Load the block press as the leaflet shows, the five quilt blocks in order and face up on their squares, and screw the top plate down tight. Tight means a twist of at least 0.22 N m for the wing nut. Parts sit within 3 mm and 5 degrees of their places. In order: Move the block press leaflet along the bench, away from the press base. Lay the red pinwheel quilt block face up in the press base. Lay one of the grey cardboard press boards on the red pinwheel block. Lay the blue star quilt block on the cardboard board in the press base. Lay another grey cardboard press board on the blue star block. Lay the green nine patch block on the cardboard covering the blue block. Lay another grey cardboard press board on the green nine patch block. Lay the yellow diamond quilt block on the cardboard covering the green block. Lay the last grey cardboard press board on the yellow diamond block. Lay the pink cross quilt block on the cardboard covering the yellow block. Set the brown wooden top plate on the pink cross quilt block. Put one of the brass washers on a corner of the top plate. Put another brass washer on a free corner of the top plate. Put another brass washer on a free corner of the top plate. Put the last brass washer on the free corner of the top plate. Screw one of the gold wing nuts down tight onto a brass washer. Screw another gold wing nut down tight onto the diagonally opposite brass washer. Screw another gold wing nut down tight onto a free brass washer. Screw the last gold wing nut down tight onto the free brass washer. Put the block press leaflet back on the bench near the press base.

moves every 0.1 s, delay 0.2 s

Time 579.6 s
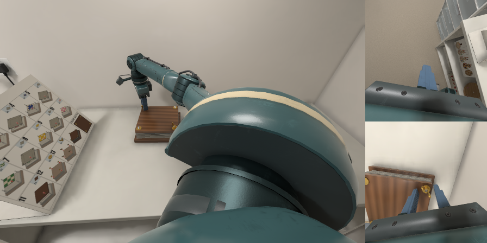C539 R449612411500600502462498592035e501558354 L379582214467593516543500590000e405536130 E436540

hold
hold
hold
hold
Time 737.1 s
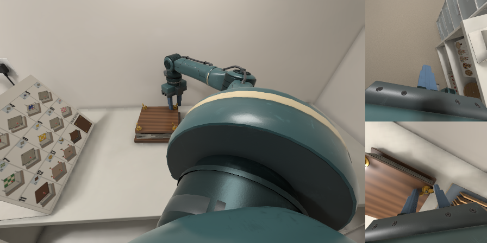C539 R487613412501600501569499572041e536555354 L379582214467593516543500590000e405536130 E436540

R500499500500447500500
R500499500500447500500
R500500500500451500500
R500501500500470500500
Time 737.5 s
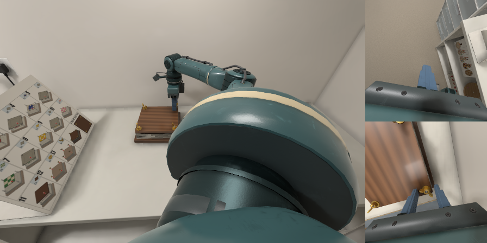C539 R486613412500600501497499600041e536555354 L379582214467593516543500590000e405536130 E436540

R500500500500489500500
hold
hold
R500500500500501500493
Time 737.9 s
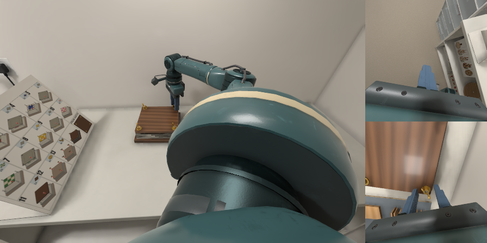C539 R486613412500600501461499592041e536554354 L379582214467593516543500590000e405536130 E436540

hold
R500500500500500500493
R500500500500500500493
R500500500500500500493
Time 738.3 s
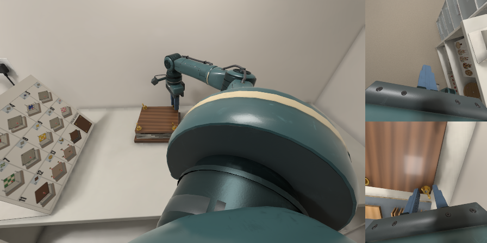C539 R486613412500600501461499592030e536554354 L379582214467593516543500590000e405536130 E436540

R500500500500500500493
R500500500500500500493
R500500500500500500493
R500500500500500500494
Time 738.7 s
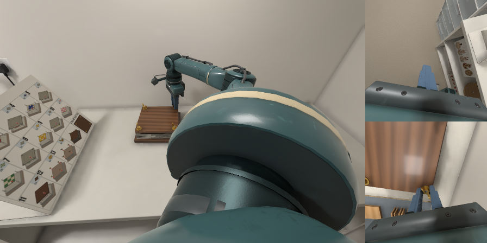C539 R486613412500600501461499592016e536554354 L379582214467593516543500590000e405536130 E436540

hold
R500500500500504500500
R500501500500522500500
R500501500500541500500e501497501
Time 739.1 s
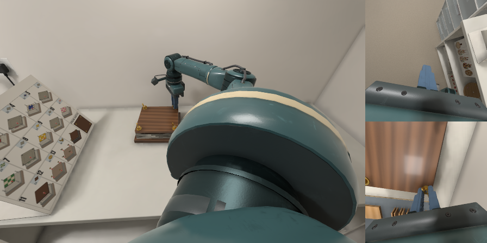C539 R486613412500600501462499592013e536554354 L378582214467593516543500590000e405536130 E436540

R500500500500551500500
R500500500500553500500
R500500500500553500500
R500500500500553500500
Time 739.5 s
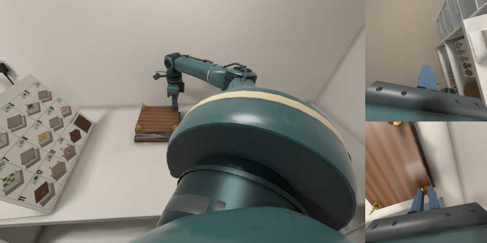C539 R487612412500600501521499598013e537553354 L379582214467593516543500590000e405536130 E436540

R500500499500553500500
R500500499500553500500
R500501499500553500500
R500501499499552500500
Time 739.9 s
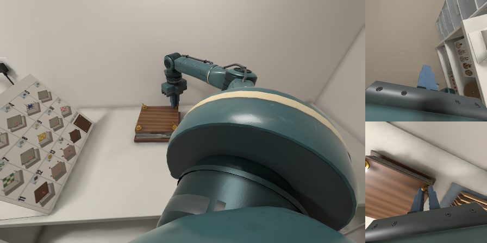C539 R488612412501600501584499554013e537553354 L378582214467593516543500590000e405536130 E436540

R499501499499552501500
R499501499500553501500
R499501499500553500500
R499501499500553500500
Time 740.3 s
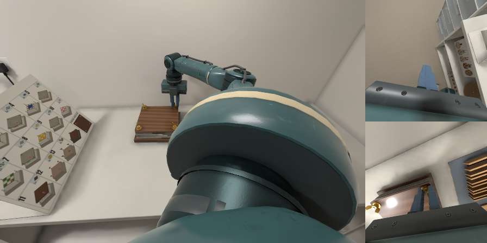C539 R489612412501600500598499480013e536554354 L378582214466593516543500590000e405536130 E436540

R499501499500553501500
R498501499500549501500
R498501500500532501500e499499501
hold
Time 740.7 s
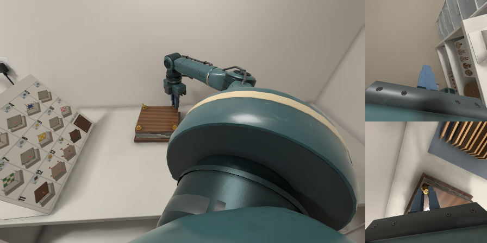C539 R489612411501600500556499417013e536555354 L378582214467593516543500590000e405536130 E436540

R498501500
hold
hold
R498501500500500500528
hold
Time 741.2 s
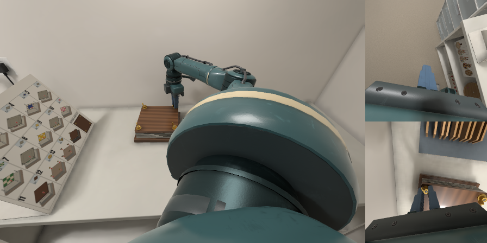C539 R489612410501600499539499408013e536555354 L378581214466593516543500590000e405536130 E436540

hold
hold
hold
hold
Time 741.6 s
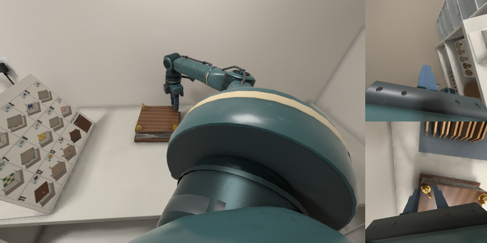C539 R488612410501600499539499408039e536555354 L379581214467593516543500590000e405536130 E436540

R500500500500496500500
R500500500500478500500
R500500500500459500500
R500500500500449500500
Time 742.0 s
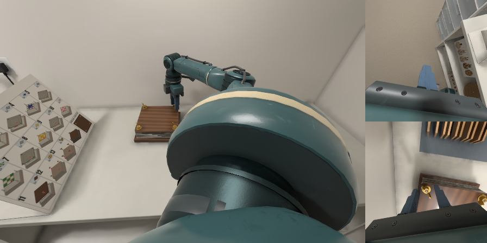C539 R488612410501600499544499410041e536555354 L379581214467593516543500590000e405536130 E436540

R500500500500447500500
R500500500500447500500
R500499500499447500500
R500499500499447500500
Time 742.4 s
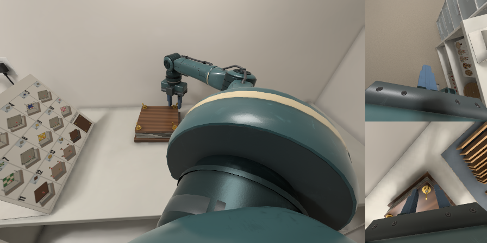C539 R488612411501600500593499464041e536555354 L379581214467593516543500590000e405536130 E436540

R500500500500448500500
R501501500500448500500
R500500500500447500500
R500500500500447500500
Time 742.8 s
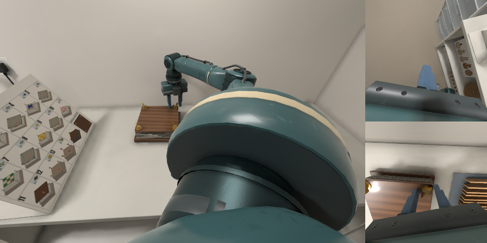C539 R488612412501600500592499540041e536554354 L379581214467593516543500590000e405536130 E436540

R500500500500447500500
R500500500500447500500
R500500500500447500500
R500500500500447500500
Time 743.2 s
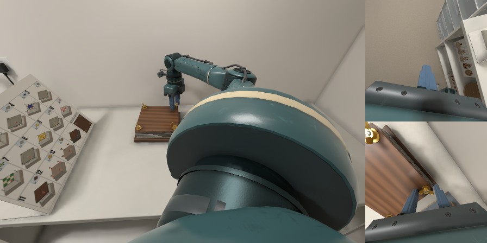C539 R487612412500600501536499593041e536554354 L379581214467593516543500590000e405536130 E436540

R500500500500451500500
R500500500500469500500
hold
hold
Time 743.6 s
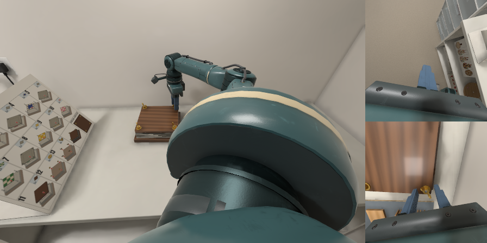C539 R486612412500600501465499594041e536554354 L379581214467593516543500590000e405536130 E436540

hold
hold
R500500500500500500460
hold
hold
